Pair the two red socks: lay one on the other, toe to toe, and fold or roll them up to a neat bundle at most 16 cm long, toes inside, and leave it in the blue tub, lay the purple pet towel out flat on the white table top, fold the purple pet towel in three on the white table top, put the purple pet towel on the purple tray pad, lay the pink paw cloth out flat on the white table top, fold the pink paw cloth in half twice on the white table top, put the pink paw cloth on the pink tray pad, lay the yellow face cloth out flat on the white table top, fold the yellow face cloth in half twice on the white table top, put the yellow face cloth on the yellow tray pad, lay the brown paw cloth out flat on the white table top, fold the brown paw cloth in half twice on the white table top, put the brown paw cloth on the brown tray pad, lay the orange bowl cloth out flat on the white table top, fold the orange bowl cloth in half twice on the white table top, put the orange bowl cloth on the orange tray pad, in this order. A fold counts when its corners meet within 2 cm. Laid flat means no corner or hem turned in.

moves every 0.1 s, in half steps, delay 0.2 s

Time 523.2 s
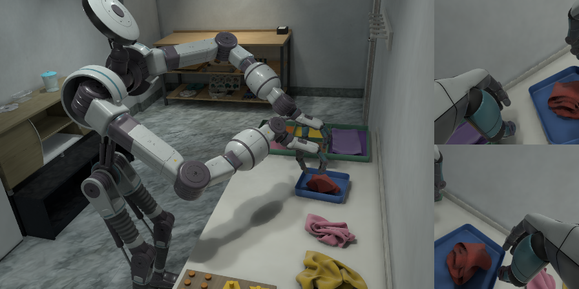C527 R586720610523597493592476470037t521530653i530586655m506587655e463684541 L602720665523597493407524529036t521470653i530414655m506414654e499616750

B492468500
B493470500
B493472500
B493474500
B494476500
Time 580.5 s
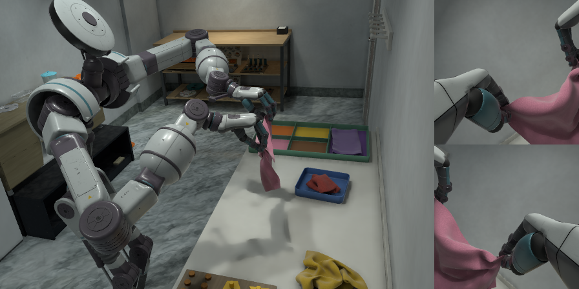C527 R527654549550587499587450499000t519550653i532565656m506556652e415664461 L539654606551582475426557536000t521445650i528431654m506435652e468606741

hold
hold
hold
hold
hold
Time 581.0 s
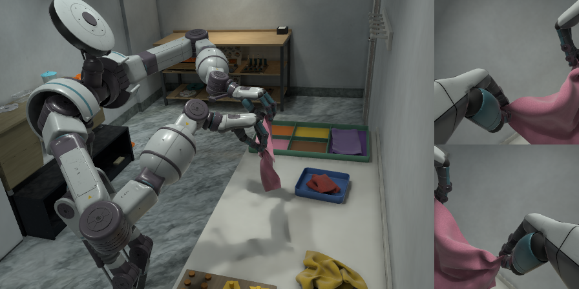C527 R527654549550587499587450499000t519550653i532565656m506556652e415664461 L539654606551582475426557536000t521445650i528431654m506435652e468606741

hold
hold
Rt505530487i497477490m501498498
Rt504515494i497493497m500507501
Rt503496499i499506499m500517503
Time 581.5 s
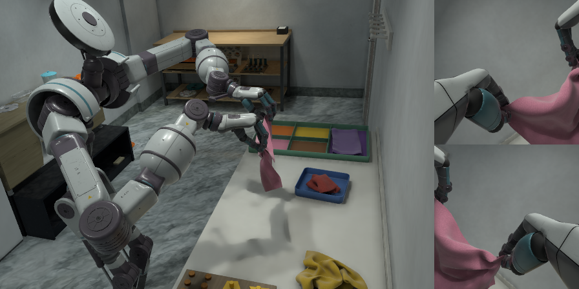C527 R527654549550587499587450499000t519550653i531565656m506556652e415664461 L539654606551582475426557536000t521445650i528431654m506435652e468606741

Rt503487500i501512499m500515502
Rt504486501i501514499m500510501
Rm500509501
Rt500497500i500503500
hold
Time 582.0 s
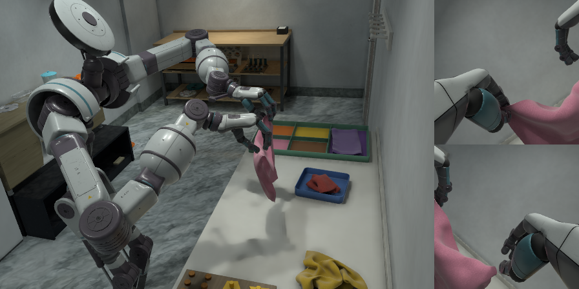C527 R527654549550587499587450499019t522537653i530579655m506573654e415664461 L539654606551582475426557536000t521445650i528431654m506435652e468606741

Rt500499500i499500500m500503500
R500498498t500495500i500504500m500505500
R499496496
Rt500497500i500503500
hold
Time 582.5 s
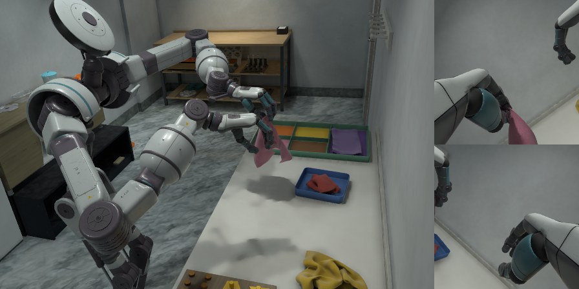C527 R527654548550587499587450499028t521534653i530582655m506582655e415664461 L539654606551582475426557536000t521445650i528431654m506435652e468606741

hold
hold
hold
hold
hold
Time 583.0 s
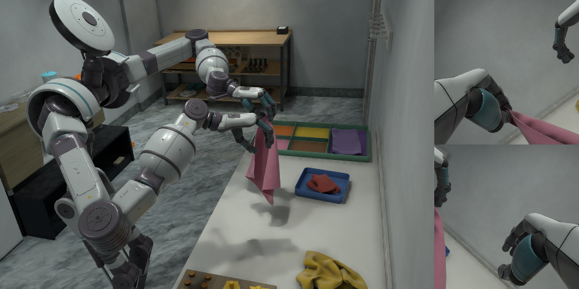C527 R527653548550587499587450499030t521533653i530583655m506583655e415663461 L539654606551582475426557536000t521445650i528431654m506435652e468606741

hold
hold
hold
hold
hold
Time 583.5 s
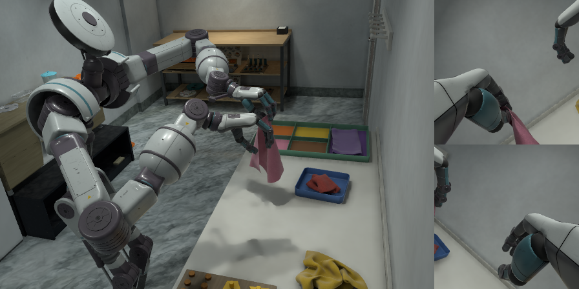C527 R527653548550587499587450499030t521533653i530583655m506583655e415663461 L539654606551582475426557536000t521445650i528431654m506435652e468606741

hold
hold
hold
hold
hold
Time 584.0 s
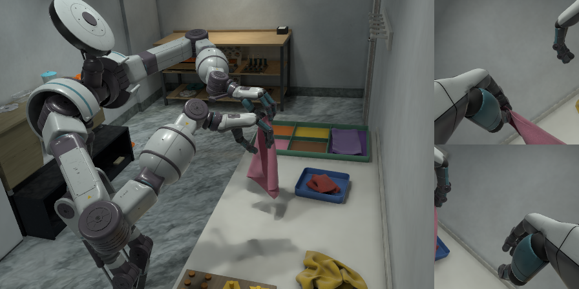C527 R527653548550587499587450499030t521533653i530583655m506583655e415663461 L539654606551582475426557536000t521445650i528431654m506435652e468606741

hold
hold
hold
hold
hold
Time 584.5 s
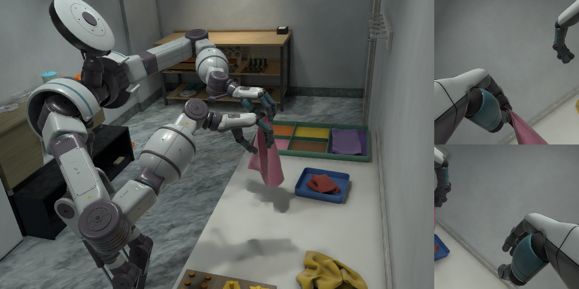C527 R527653548550587499587450499030t521533653i530583655m506583655e415663461 L539654606551582475426557536000t521445650i528431654m506435652e468606741

R493500493506502499500 L500494498
R485502484511504496500t500499500i500501500m500501500 L501488494500500498500
R475504474517508493500 L500480488
R470504471521510492500 L499476484
R467506471525510492500t500498500i500502500m500502500e435510477 L501470482500500498500
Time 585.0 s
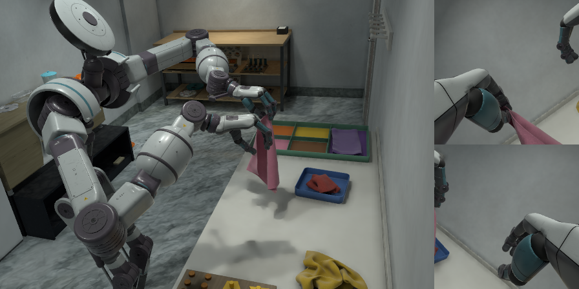C527 R524654546552585504585448492031t521532653i530584655m506584655e409665459 L540652605552582475427558536000t521445650i528431654m506435652e468605741

R465508476527510491500i500501500 L501472482
R467510484529512491500t500498500i500502500m500502500 L501474484
R470516493529512491500 L500478486500500500500
R472518501529512489500t500499500m500501500 L502478486500500498500
R471522507527512489500t500499500i500501500m500501500 L502478486
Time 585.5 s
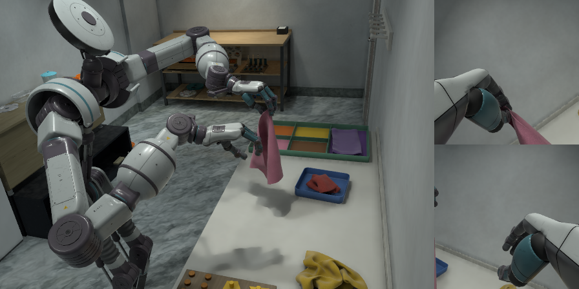C527 R516656541560578519579447471035t521530653i530586655m506586655e393670455 L540645600552581474427558536000t521445650i528431654m506435652e471602737

R469530509527512491500e459544511 L501478484500500498500e508486486
R470536511529512491500t500498500i500501500m500501500 L501478484
R470540513529512491500 L502482486498500498500
R472544515529512491500i500501500 L502482486
R476544516527512491500e455562534 L502484487500500498500
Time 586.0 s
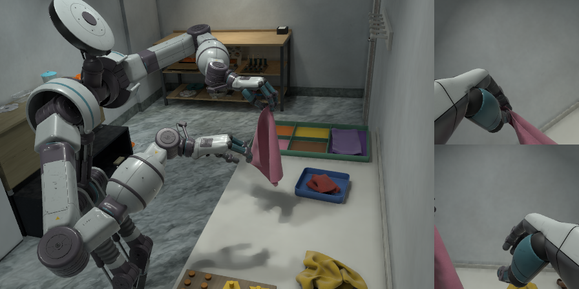C527 R508663544569566531570450449038t521529653i530587655m506587655e382683458 L540639596554580474428560535000t521445650i528431654m506435652e473599734

R480546516527512489500i500501500m500501500 L502484487500500498500
R484546515527512489500e457566546 L502484487500500498500
R489548516529512491500 L502488487500500498500
R494546521529512491500 L502486487499500496500e506490489
R497548527529512491500 L502488487
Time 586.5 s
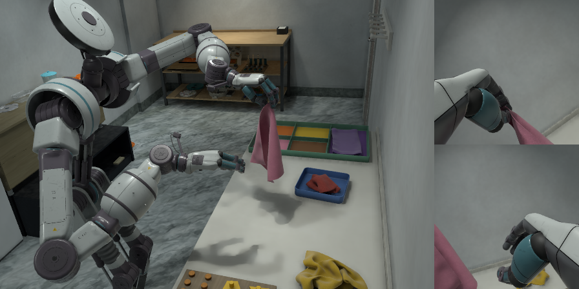C527 R504674548577551538560460431040t521528653i530588655m506588655e370700469 L541635593555579473429561535000t521445650i528431654m506435652e474598731

R500550535529512491500e472578584 L500488490498500498500
R503552540527512491500 L501490492498500498500
R506550544525512490500e476570598 L501492492
R508548543525512490500 L501492492499500496500
R507538537521510492500 L501494492
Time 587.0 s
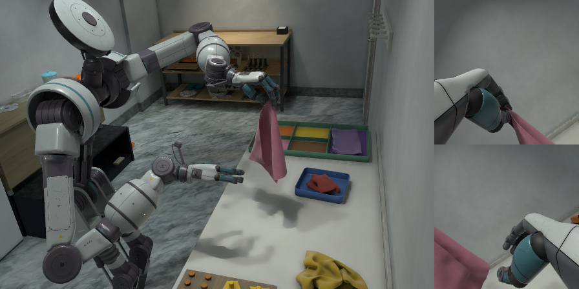C527 R504686557585534540549475417040t521528653i530588655m506588655e362719491 L541632590556578472430563534000t521445650i528431654m506435652e476596729

R503530528513506496500e488532557
R502514514508504499500 L500498498
hold
R500500500500500500500
hold
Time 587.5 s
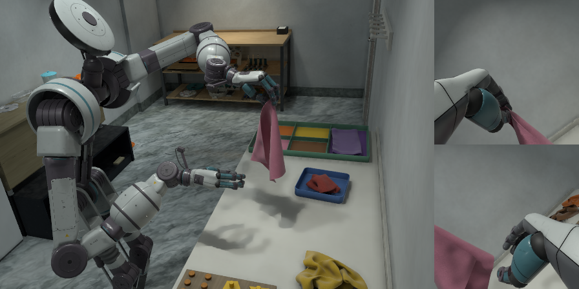C527 R505692563588526539544484412040t521528653i530588655m506588655e359727505 L541631589558577472431564534000t521445650i528431654m506435652e476596728

L500500500
hold
hold
hold
hold
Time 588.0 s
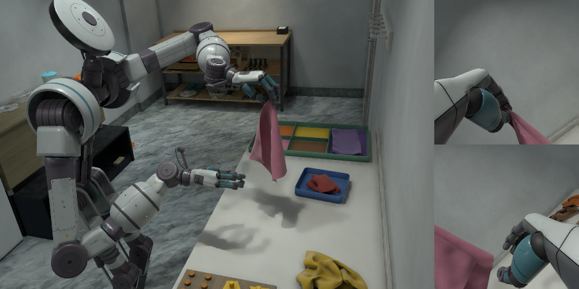C527 R505692563588526539544483412040t521528653i530588655m506588655e359727504 L541631589558577472431564534000t521445650i528431654m506435652e476596728

hold
hold
hold
hold
hold
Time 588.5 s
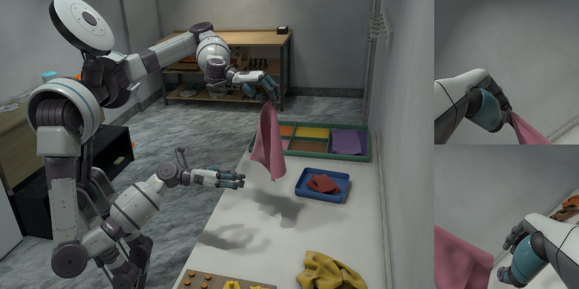C527 R505692563588526539544483412040t521528653i530588655m506588655e359727504 L541631589558577472431564534000t521445650i528431654m506435652e476596728

hold
hold
hold
hold
hold
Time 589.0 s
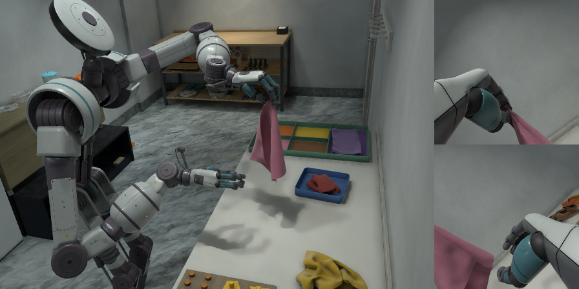C527 R505692563588526539544483412040t521528653i530588655m506588655e359727504 L541631589558577472431564534000t521445650i528431654m506435652e476596728

hold
hold
hold
hold
hold
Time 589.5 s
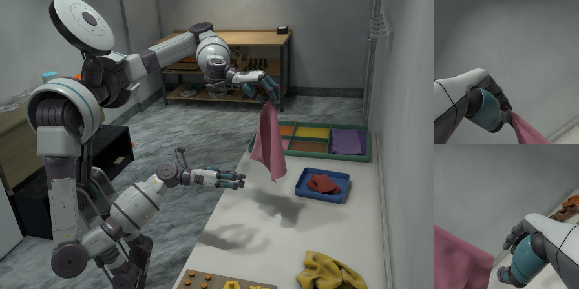C527 R505692563588526539544483412040t521528653i530588655m506588655e359727504 L541631589558577472431564534000t521445650i528431654m506435652e476596728

hold
hold
hold
hold
hold
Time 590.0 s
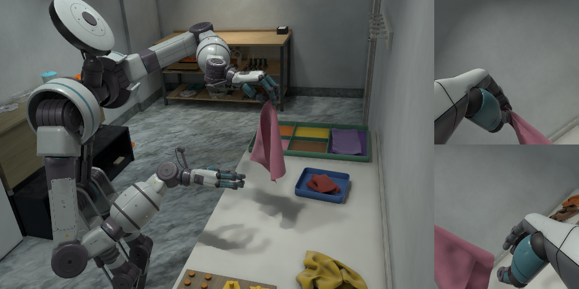C527 R505692563588526539544483412040t521528653i530588655m506588655e359727504 L541631589558577472431564534000t521445650i528431654m506435652e476596728

hold
hold
hold
hold
hold
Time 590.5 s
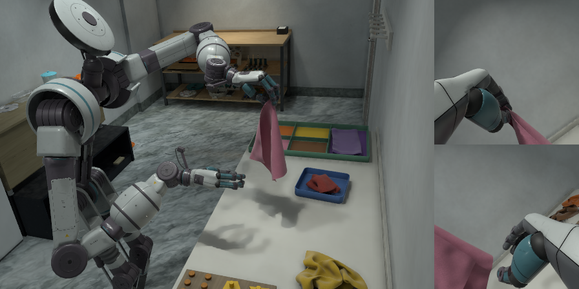C527 R505692563588526539544483412040t521528653i530588655m506588655e359727504 L541631589558577472431564534000t521445650i528431654m506435652e476596728

hold
hold
hold
hold
hold
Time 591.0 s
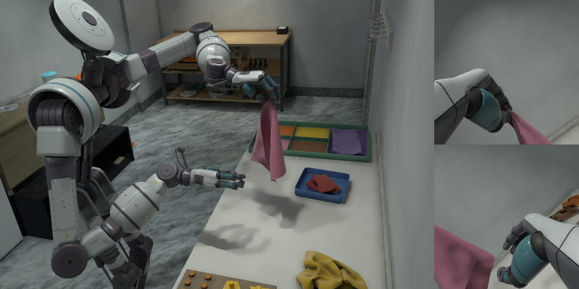C527 R505692563588526539544483412040t521528653i530588655m506588655e359727504 L541631589558577472431564534000t521445650i528431654m506435652e476596728

hold
hold
hold
hold
hold
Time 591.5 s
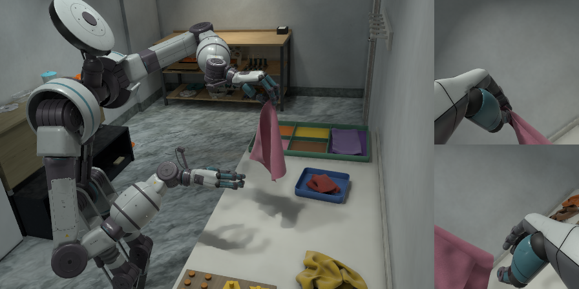C527 R505692563588526539544483412040t521528653i530588655m506588655e359727504 L541631589558577472431564534000t521445650i528431654m506435652e476596728

hold
R506500497500494500500 L500500502500504500500
R511500496500488500500 L498500502500508500500
R519500493500482500500 L499500504500512500500
R522502488500478500500e513460435 L497500509500516500500
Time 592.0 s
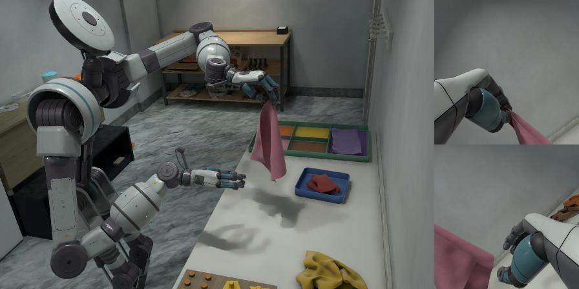C527 R506692563587526543548483414040t521528653i530588655m506588655e360725501 L541631589557577470432564536000t520445650i528431654m506435652e475597729

R526502485500474500500 L498500511500518500500
R528502487500472500500 L498500511500520502500
R528502485500472500500e523442423 L500500510500520502500e477498528
R528502485500472500500 L499500508500520500500
R528502485500472500500 L497500509500522500500
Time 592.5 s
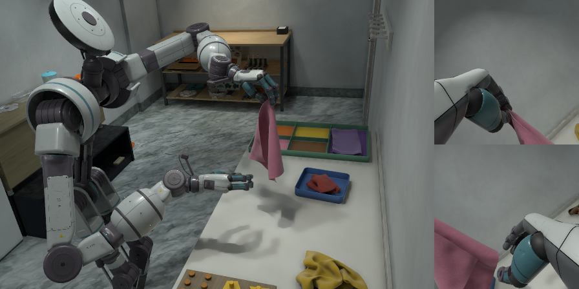C527 R513693561575526561566483426040t521528653i530588655m506588655e364714484 L540632591551577462438563547000t520445650i528431654m506435652e470597736

R528502487500470502500 L497500509500522502500
R530500487500470502500 L498498513498520502500
R530500485500472500500 L498498511498520500500
R530502487500472500500 L497502509500520500500
R530502487500470500500 L499500508500520502500
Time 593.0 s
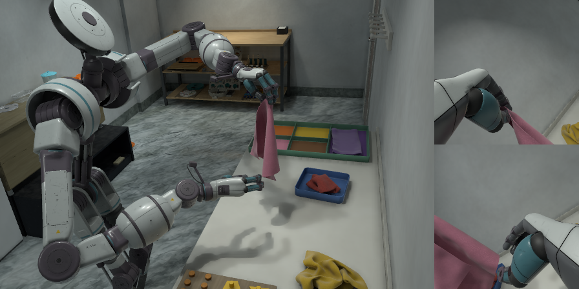C527 R520693558557526578582483445040t521528653i530588655m506588655e373698468 L539632593543577454448563557000t520445650i528431654m506434652e465597742

R530500487500470500500 L499500508500520502500
R530502487500472502500 L499500508500522502500
R530502487500472502500 L499498508500522500500
R532500486500472500500 L497498509500520500500
R532502486498472500500 L497502509500520502500
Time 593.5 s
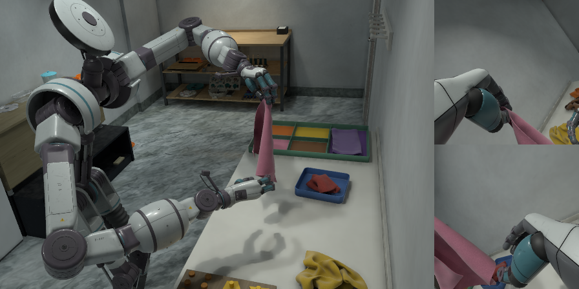C527 R527693556536526590593483468040t521528653i530588655m506588655e386678457 L538631595534578447459563566000t520446650i528432654m506434652e462590743

R530502487498470500500e571420486 L499500508500520502500
R530502487498470500500 L499498506502520502500
R530506489498472502500 L499500506502520502500
R532500488500472502500 L499498506502520500500
R530502489500472500500 L499502508502520500500e502470479
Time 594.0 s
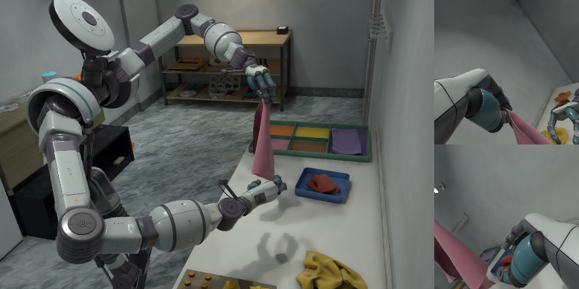C527 R533694554514526596598483490040t521528653i530588655m506588655e400663454 L537632596524578442470562572000t519445650i528432654m506434652e460577740

R531502493498472500500 L499500508500520502500
R531500493498472500500 L499500508500520502500e508494486
R529504493498472500500e566484529 L499502508500518502500
R525506494498476500500 L499504506502518502500e511506492
R525486494500482498500 L498486502500514500500
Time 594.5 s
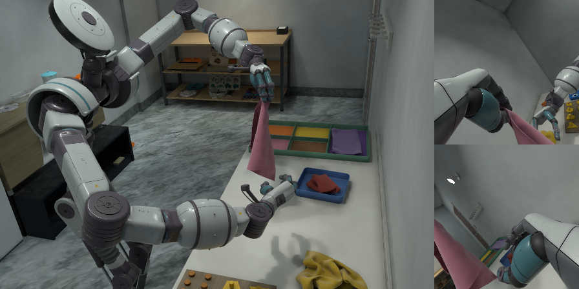C527 R540696551487526596597484518040t521528653i530588655m506588655e420656461 L536633599512579439484562577000t519445650i528432654m506434652e461571734

R514502498500486500500 L497504505500510502500
R506506499500492502500
hold
L500498500
R498502500
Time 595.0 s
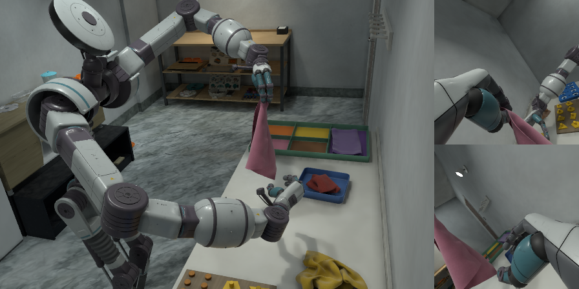C527 R544694550477526594595484528040t521528653i530588655m506588655e428653466 L536631599507579439490562578000t519445650i528432654m506434652e462571733

hold
hold
R500500502
hold
hold
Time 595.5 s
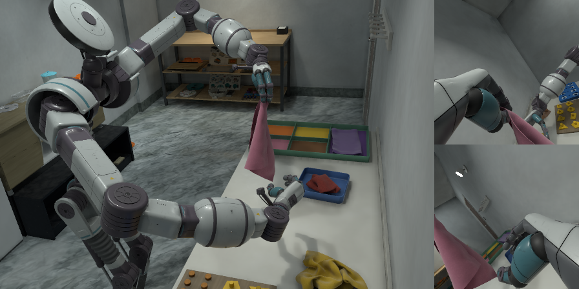C527 R543695550477526594595484528040t521528653i530588655m506588655e428654466 L536631599507579439490562578000t519445650i528432654m506434652e462571733

hold
hold
hold
hold
hold
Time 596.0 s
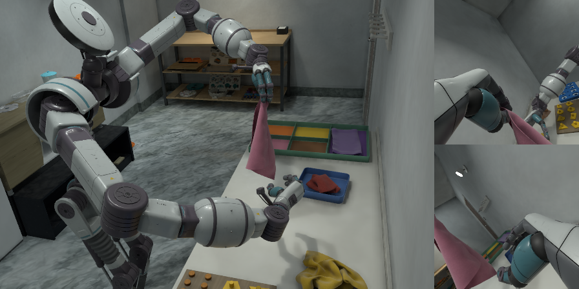C527 R543695550477526594595484528040t521528653i530588655m506588655e428654466 L536631599507579439490562578000t519445650i528432654m506434652e462571733

hold
hold
hold
hold
hold
